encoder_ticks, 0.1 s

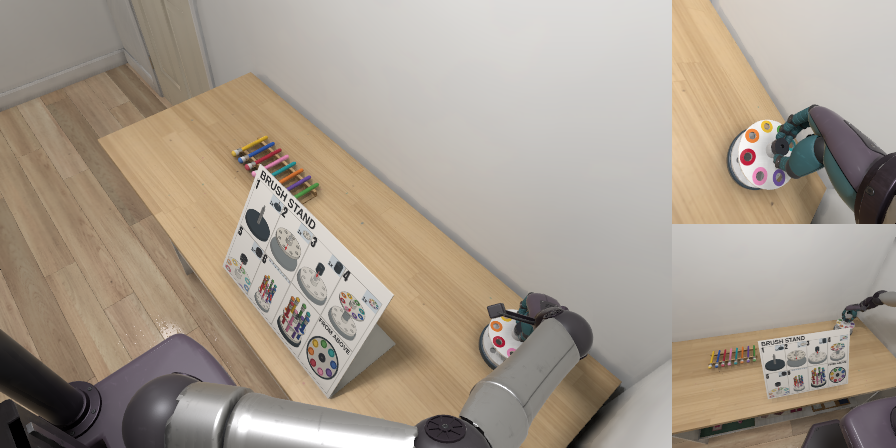R joints 51 74 54 65 -30 36 -46, 684 -181 944, 0 0 -100, 87 50 0, 19, tips 13 28 124, 24 63 125, 7 62 125, -10 41 59, -21 40 53. Torso joints 781. Base. Camera 114 -273 1836, 39 48 -79, 78 -63 0
2633,2893,2668,2793,1701,2460,1526,19,13,28,124,24,63,125,7,62,125,-10,41,59,-21,40,53,781,0,0,2048

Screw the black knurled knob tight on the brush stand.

2632,2881,2653,2811,1701,2432,1559,4,18,49,117,22,54,122,6,51,120,-10,41,57,-21,40,53,781,0,0,2048
